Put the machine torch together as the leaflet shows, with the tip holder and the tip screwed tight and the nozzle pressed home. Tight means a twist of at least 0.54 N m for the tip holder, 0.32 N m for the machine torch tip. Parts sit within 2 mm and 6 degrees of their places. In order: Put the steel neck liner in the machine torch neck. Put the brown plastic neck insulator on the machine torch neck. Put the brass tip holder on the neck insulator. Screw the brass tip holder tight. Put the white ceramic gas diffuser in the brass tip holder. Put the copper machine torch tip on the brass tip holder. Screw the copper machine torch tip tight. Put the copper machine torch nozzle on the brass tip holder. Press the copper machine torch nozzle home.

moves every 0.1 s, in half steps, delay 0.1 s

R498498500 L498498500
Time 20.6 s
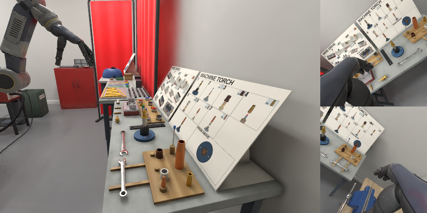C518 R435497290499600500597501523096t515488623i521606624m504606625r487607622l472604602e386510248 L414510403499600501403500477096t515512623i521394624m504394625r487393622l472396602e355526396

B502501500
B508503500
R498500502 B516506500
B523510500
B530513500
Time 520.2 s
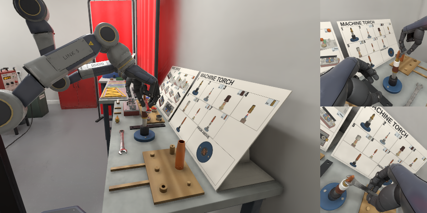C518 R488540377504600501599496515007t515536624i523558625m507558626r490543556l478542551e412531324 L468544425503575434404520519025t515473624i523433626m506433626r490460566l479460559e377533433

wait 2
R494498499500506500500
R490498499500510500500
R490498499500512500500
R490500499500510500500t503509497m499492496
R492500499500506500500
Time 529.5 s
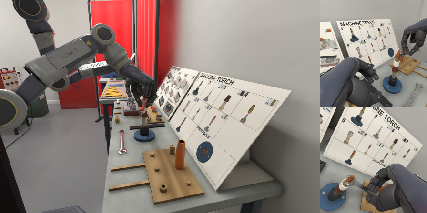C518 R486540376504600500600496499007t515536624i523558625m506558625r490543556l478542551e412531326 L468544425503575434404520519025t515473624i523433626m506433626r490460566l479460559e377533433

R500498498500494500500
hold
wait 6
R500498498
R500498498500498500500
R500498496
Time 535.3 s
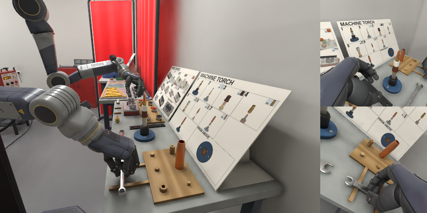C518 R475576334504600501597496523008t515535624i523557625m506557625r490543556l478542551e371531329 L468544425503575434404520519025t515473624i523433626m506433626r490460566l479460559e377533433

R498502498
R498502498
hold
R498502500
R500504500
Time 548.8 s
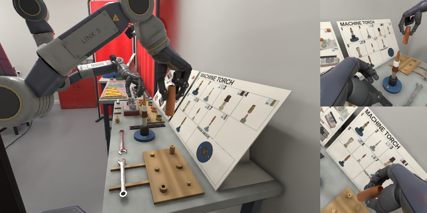C518 R507526358500600500587500550019t515529624i524561625m506564626r490543556l478542551e429523321 L468544425503575434404520519025t515473624i523433626m506433626r490460566l479460559e377533433

R467456546
R466466550
R464478555
R464488555
R462492553
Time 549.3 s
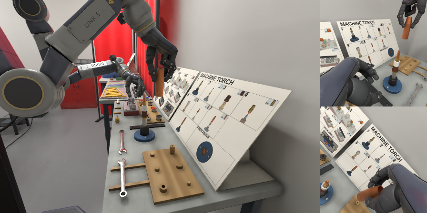C518 R498516372500600500587501550019t515529624i524561625m506564626r490543556l478542551e433520326 L468544425503575434404520519025t515473624i523433626m506433626r490460566l479460559e377533433

R462496549
R465496546
R469498544
R471500542
R476504535
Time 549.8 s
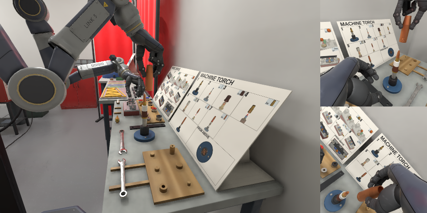C518 R489515386500600500587500550019t515529624i524561625m506564626r490543556l478542551e433520332 L468544425503575434404520519025t515473624i523433626m506433626r490460566l479460559e377533433

R479508527
R486514516
R491518507
R496516500
R500510496
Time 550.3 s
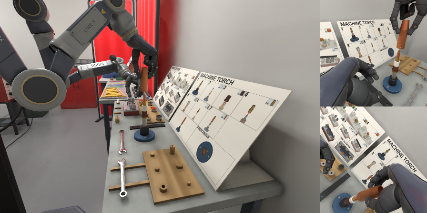C518 R484518392499600500587501550019t515529624i524561625m506564626r490543556l478542551e430522334 L468544425503575434404520519025t515473624i523433626m506433626r490460566l479460559e377533433

R500506496
hold
hold
hold
R498500500
R498504500
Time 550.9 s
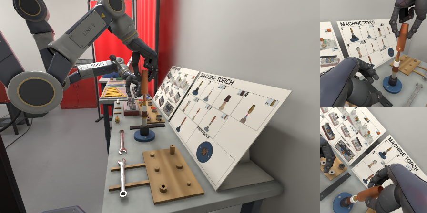C518 R485520392499600500587501550019t515529624i524561625m506564626r490543556l478542551e429523333 L468544425503575434404520519025t515473624i523433626m506433626r490460566l479460559e377533433

R498508498
R498510498498500498500
R498512500
R498516500498500498500
R498518500
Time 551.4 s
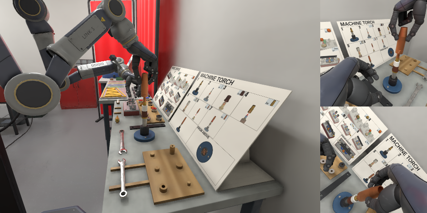C518 R485523392500600499587501550019t515529624i524561625m506564626r490543556l478542551e428523333 L468544425503575434404520519025t515473624i523433626m506433626r490460566l479460559e377533433

R498518498
R498518498
R498518498
R498514498
R498512498
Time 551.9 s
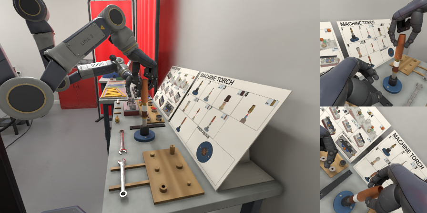C518 R485529392500600498587501550019t515529624i524561625m506564626r490543556l478542551e424525331 L468544425503575434404520519025t515473624i523433626m506433626r490460566l479460559e377533433

R498510498
hold
R498500498
hold
hold
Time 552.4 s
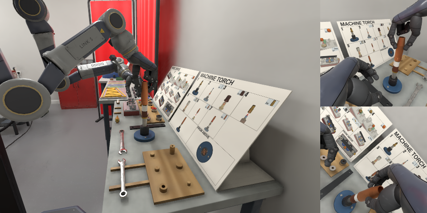C518 R485531392500600498587501550019t515529624i524561625m506564626r490543556l478542551e423526331 L468544425503575434404520519025t515473624i523433626m506433626r490460566l479460559e377533433

hold
R498498500
R500498500
hold
R498500498
R498500498
R498500498
R500500498
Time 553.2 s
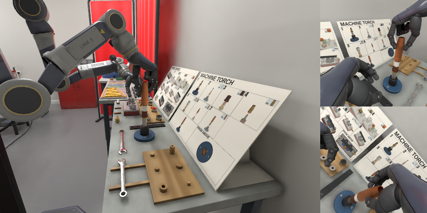C518 R485531392501600498587501550019t515529624i524561625m506564626r490543556l478542551e423526331 L468544425503575434404520519025t515473624i523433626m506433626r490460566l479460559e377533433

hold
R498500500
hold
R496502498
R496504498
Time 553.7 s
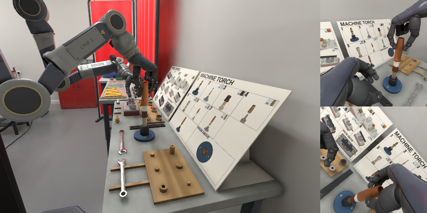C518 R485531392501600498587501550019t515529624i524561625m506564626r490543556l478542551e423526331 L468544425503575434404520519025t515473624i523433626m506433626r490460566l479460559e377533433

R498504498
R500504498
R500506498
R498506498
R496504498
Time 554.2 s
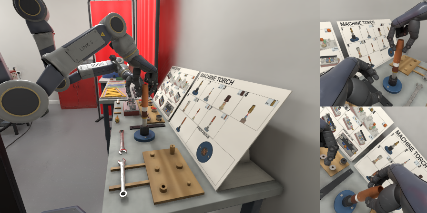C518 R485533392500600498587501550019t515529624i524561625m506564626r490543556l478542551e422527330 L468544425503575434404520519025t515473624i523433626m506433626r490460566l479460559e377533433

R496504498
R498504498
R498506498
R498506500
R498506500
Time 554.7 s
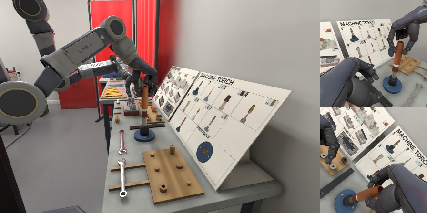C518 R485535392501600498587501550019t515529624i524561625m506564626r490543556l478542551e420527330 L468544425503575434404520519025t515473624i523433626m506433626r490460566l479460559e377533433

R498506498
R498504498t502518494i499494498
R498502498
R498502498
R498504498
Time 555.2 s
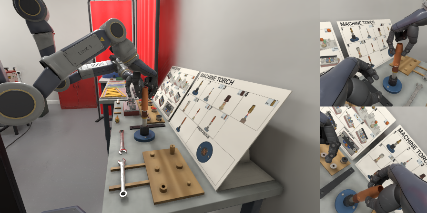C518 R485537392501600498587500550019t516529624i524562625m506564626r490543556l478542551e419528330 L468544425503575434404520519025t515473624i523433626m506433626r490460566l479460559e377533433

R498504498
R498502500
R498500500
R498502500
R498504498
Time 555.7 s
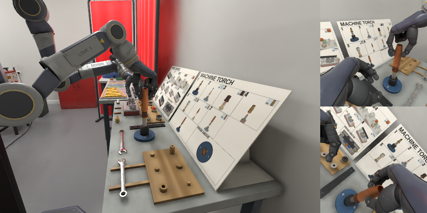C518 R485538392501600498587500550019t516529624i524562625m506564626r490543556l478542551e419528330 L468544425503575434404520519025t515473624i523433626m506433626r490460566l479460559e377533433

R498504498t501516495i498493498m499489495
R498506498
R498506498
R498496498
R498496498
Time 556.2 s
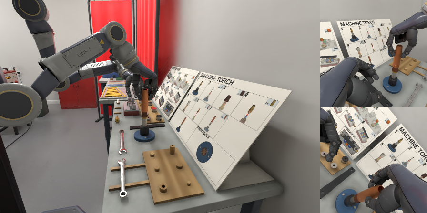C518 R485538392501600498587500550019t516529624i523562625m506563625r490543556l478542551e418528329 L468544425503575434404520519025t515473624i523433626m506433626r490460566l479460559e377533433

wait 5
Rt500517495m500490496
hold
hold
hold
Rt500520493i499491497m500489495
R498498498t501529489i498487495m500485493
Rt501530488m500484492
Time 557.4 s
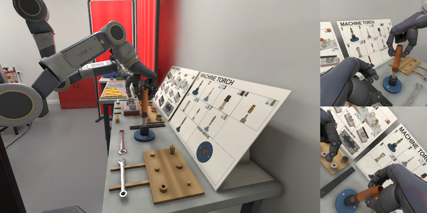C518 R485538392500600498587501550018t516529624i523562625m506563625r490543556l478542551e419528329 L468544425503575434404520519025t515473624i523433626m506433626r490460566l479460559e377533433

Ri498487495
Rt501530488
hold
hold
hold
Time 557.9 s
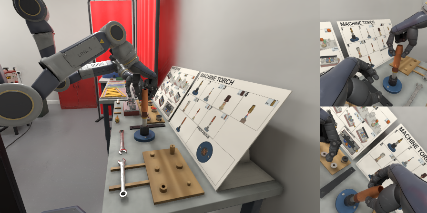C518 R485538392501600498587501550018t515529624i524561625m507563625r490543556l478542551e418528329 L468544425503575434404520519025t515473624i523433626m506433626r490460566l479460559e377533433

R498500498
hold
R498502498
hold
R498504498
hold
R500504498
hold
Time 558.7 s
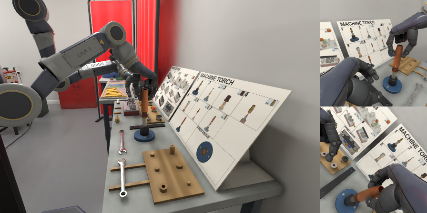C518 R485538392501600498587500550018t515529624i524561625m507563625r490543556l478542551e418528329 L468544425503575434404520519025t515473624i523433626m506433626r490460566l479460559e377533433

R498504498
R498506498
hold
R498506498
R498506498
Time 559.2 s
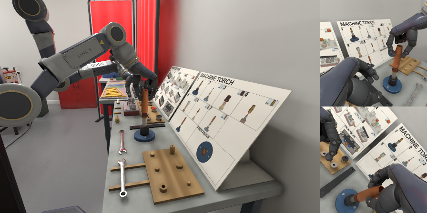C518 R485539392501600498587500550018t514530624i524561624m507564625r490543556l478542551e418528329 L468544425503575434404520519025t515473624i523433626m506433626r490460566l479460559e377533433

hold
R498504498t504530488i498488496m498483492
hold
hold
hold
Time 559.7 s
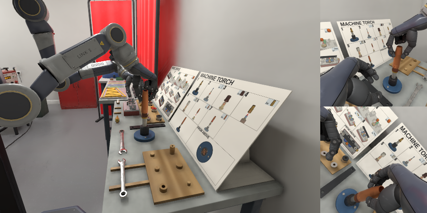C518 R485540392501600498587500550017t514530624i524561625m506564625r490543556l478542551e418529329 L468544425503575434404520519025t515473624i523433626m506433626r490460566l479460559e377533433

hold
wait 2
R498502500500500498500
R496502500
R494502501500500496500
R494502499498500496500
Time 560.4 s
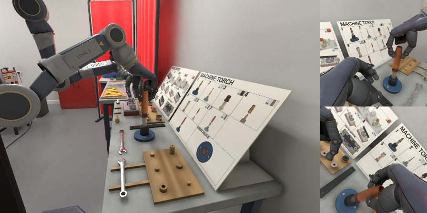C518 R485540392502600498587500550017t515530624i524561625m506564625r490543556l478542551e417529329 L468544425503575434404520519025t515473624i523433626m506433626r490460566l479460559e377533433

R496504498498500496500
hold
R496504498
hold
R498506500
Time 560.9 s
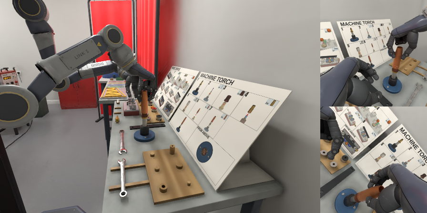C518 R484540392504600497587498550017t515530624i524561625m506564625r490543556l478542551e416529329 L468544425503575434404520519025t515473624i523433626m506433626r490460566l479460559e377533433

hold
R498506498
hold
R500508498
hold
R498510498
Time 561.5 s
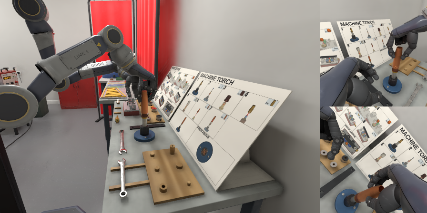C518 R485540393504600497587498550017t515530624i524561625m506564625r490543556l478542551e416529329 L468544425503575434404520519025t515473624i523433626m506433626r490460566l479460559e377533433

hold
R498510498
R498512498
hold
R498512498
R500514498
hold
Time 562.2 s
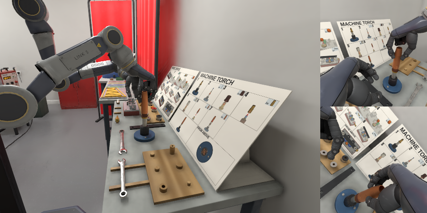C518 R485541393505600497587498550017t515530624i524560625m506563625r490543556l478542551e416529329 L468544425503575434404520519025t515473624i523433626m506433626r490460566l479460559e377533433

R498514496
hold
R498514496
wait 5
R497514494500500502500t504536484i497485494m500480491
R495514495502500502500t504538482m500479490
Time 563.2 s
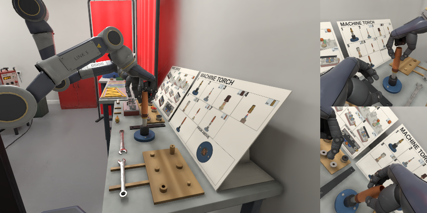C518 R485541393505600497586497550017t516530624i524560624m506563625r490543556l478542551e416529329 L468544425503575434404520519025t515473624i523433626m506433626r490460566l479460559e377533433

Ri497484494
hold
Ri497485494m494480490
R498510496
hold
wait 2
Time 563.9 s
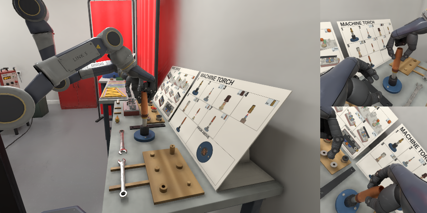C518 R485541393505600498586497550017t516529624i524559624m511563625r490543556l478542551e415530328 L468544425503575434404520519025t515473624i523433626m506433626r490460566l479460559e377533433

R498512496
Rt505539481i497486495m494479490
R498514496
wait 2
R499512494
R497514494
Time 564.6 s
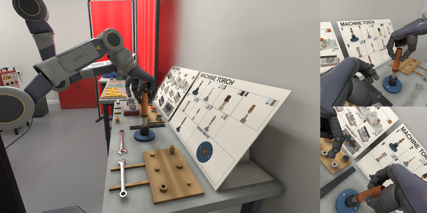C518 R484542393505600498586497550015t516531624i524559625m505564625r490543556l478542551e414530328 L468544425503575434404520519025t515473624i523433626m506433626r490460566l479460559e377533433

hold
R500512496
R500512496
Rt503536483i497486494m500477489
R497514494
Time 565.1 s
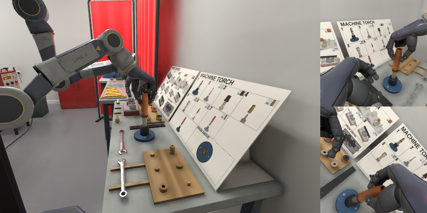C518 R484543393505600498586497550015t517531623i524559625m505564625r490543556l478542551e414530328 L468544425503575434404520519025t515473624i523433626m506433626r490460566l479460559e377533433

hold
hold
Rt501533484m506477488
hold
Rt499532484
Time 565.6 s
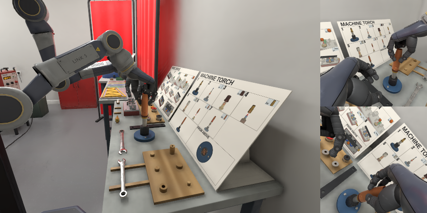C518 R484543393505600498586497551011t519534623i523557624m501564625r490543556l478542551e414530328 L468544425503575434404520519025t515473624i523433626m506433626r490460566l479460559e377533433

hold
Rt499533484i499490496m494477488
hold
hold
Rt498518493i499496498m495487495
R499504494t500499500i499501500m500499500
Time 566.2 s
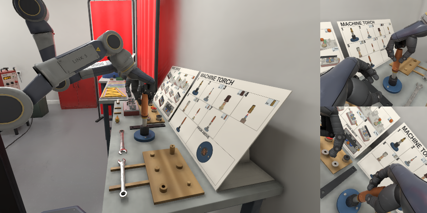C518 R484543393504600498586497550011t518534623i524555623m512564625r490543556l478542551e414530328 L468544425503575434404520519025t515473624i523433626m506433626r490460566l479460559e377533433

Rt500498500i499502500m501501500
Rt500497500i500503500m502502499
Rt500497500i500504500m501503499
Rt499492500i500510501m500507500r500499502l500499501
Rt498489501i500516502m497508501r500496503l501497503
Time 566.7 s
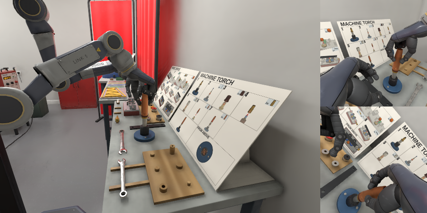C518 R484544393504600498586498550019t518530623i523559623m512568625r490543556l478542551e414530328 L468544425503575434404520519025t515473624i523433626m506433626r490460566l479460559e377533433

R500498496t498492501i500514502m497504500r500499505l500499504
R500498496t498496501i500507501m496500500r500499503l501498504
R502496496502500504500i500501500r500500506l501499505
R502494496503500506500i500499500m497499500
R502492496502500504500t499501500i500499500r500500504
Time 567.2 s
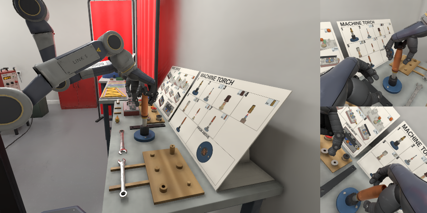C518 R485544392503600499587498550039t516520624i523574625m508574625r490540562l479539556e414530328 L468544425503575434404520519025t515473624i523433626m506433626r490460566l479460559e377533433

R502494496502500504500r500500502l500500501
Rl500500501
R498498498
hold
hold
hold
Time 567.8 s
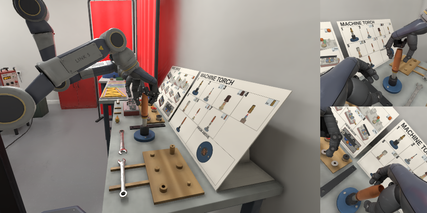C518 R485543391500600500587500550038t515521624i523573625m506574625r490540566l479539559e415530328 L468544425503575434404520519025t515473624i523433626m506433626r490460566l479460559e377533433

Rt500502500i500499500m500499500
R500500500t501508498i500496499m500496499r500500499l500500499
Rt500502500i500499500m500499500r500500501l500500501
Rt500508499i500496500m500496499r500500499l500500499
Rt499498501i500499501m500499501r500500501l500500501
Rt500504499i500497499m500497499r500500499l500500499
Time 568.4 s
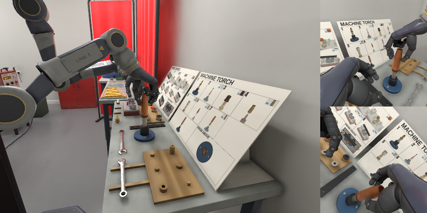C518 R485543391500600500587500550028t515527624i523570625m506570625r490540566l478539559e415530328 L468544425503575434404520519025t515473624i523433626m506433626r490460566l479460559e377533433

Rt500497501i500501500m500500501r500500501l500500501
Rt500497500i500501500
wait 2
Rt500505500i500495500m500494499
Rt500505500
Ri500495500m500494500
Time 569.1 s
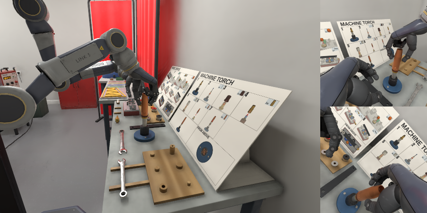C518 R485543391500600500587500550029t515524624i523569625m506568626r490540566l478539560e415530328 L468544425503575434404520519025t515473624i523433626m506433626r490460566l479460559e377533433

Rt500499500i500495500m500496500
Ri500495500m500501500
Rt500501500i500499500m500499500
Rt501509498i500497498m500496498r500500498l501500499
Rt501514497i499495498m500493498r500500497l501500497
Rt501511497r500500497
